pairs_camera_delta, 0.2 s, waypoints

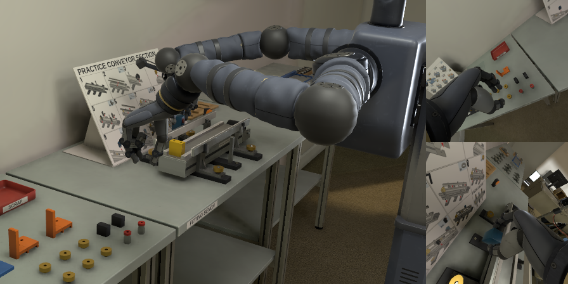R -104 -74 1888, -7 94 33, 46 -26 85, 41, tips 15 19 124, 23 74 125, 7 75 125, -10 40 64, -22 39 57. L -138 30 1270, -7 94 34, 92 19 -35, 21, tips 15 -28 125, 24 -65 125, 6 -64 125, -10 -40 66, -21 -39 60. Base. Camera 684, 7 -94 -33

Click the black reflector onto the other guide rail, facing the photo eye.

R: position x=+0 y=+0 z=+0 thumb thumb_x=+0 thumb_y=+0 thumb_z=+0 index index_x=+0 index_y=+1 index_z=+0 middle middle_x=+0 middle_y=+0 middle_z=+0 ring ring_x=+0 ring_y=+0 ring_z=+2 little little_x=+1 little_y=+0 little_z=+2 | L: grip=-1 thumb thumb_x=+0 thumb_y=+0 thumb_z=+0 index index_x=+0 index_y=+0 index_z=+0 middle middle_x=+0 middle_y=+0 middle_z=+0 ring ring_x=+0 ring_y=-1 ring_z=-1 little little_x=+0 little_y=+0 little_z=+0 | base forward=+0 left=+0 turn_left=+0.0
